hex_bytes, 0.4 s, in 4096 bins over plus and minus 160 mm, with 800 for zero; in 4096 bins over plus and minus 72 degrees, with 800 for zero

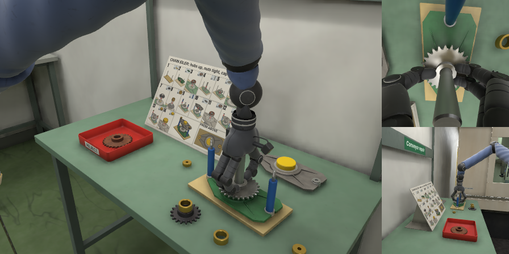R 127 512 698, 0 100 0, -74 0 -67, 35, tips 0 -30 159, 15 28 160, -15 26 160. Base. Camera 562, 0 44 90, 100 0 0

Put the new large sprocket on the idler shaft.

8087EE686800800800B078007C6801800848801800870802800800800
